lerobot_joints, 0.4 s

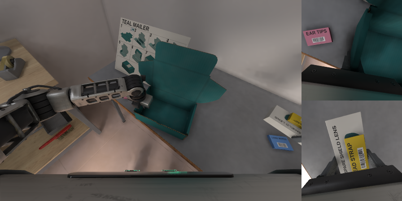R joints 14 119 -64 103 -45 37 106, 243 -550 127, 16 13 -98, 65 -76 0, 83. L joints 54 25 -82 100 47 -80 49, 415 40 23, 20 -9 -98, -44 -90 -1, 9. Torso joints 460. Base. Head 0 56. Camera 111 0 520, 56 0 -83, 0 -100 0
{"right_j1.pos": 13.8, "right_j2.pos": 118.8, "right_j3.pos": -63.8, "right_j4.pos": 102.6, "right_j5.pos": -44.9, "right_j6.pos": 37.1, "right_j7.pos": 106.2, "right_grip.pos": 75, "left_j1.pos": 53.5, "left_j2.pos": 24.7, "left_j3.pos": -82.1, "left_j4.pos": 99.6, "left_j5.pos": 46.7, "left_j6.pos": -79.6, "left_j7.pos": 48.5, "left_grip.pos": 8, "t1.pos": 459.7, "forward.pos": 0.0, "left.pos": 0.0, "turn_left.pos": 0.0, "pan.pos": -0.1, "tilt.pos": 56.1}

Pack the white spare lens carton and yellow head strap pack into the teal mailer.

{"right_j1.pos": 12.9, "right_j2.pos": 118.3, "right_j3.pos": -62.1, "right_j4.pos": 102.6, "right_j5.pos": -45.6, "right_j6.pos": 37.3, "right_j7.pos": 107.0, "right_grip.pos": 71, "left_j1.pos": 52.8, "left_j2.pos": 28.4, "left_j3.pos": -80.9, "left_j4.pos": 101.3, "left_j5.pos": 46.5, "left_j6.pos": -79.3, "left_j7.pos": 49.8, "left_grip.pos": 6, "t1.pos": 459.7, "forward.pos": -7.0, "left.pos": 0.1, "turn_left.pos": -2.9, "pan.pos": -0.1, "tilt.pos": 56.0}
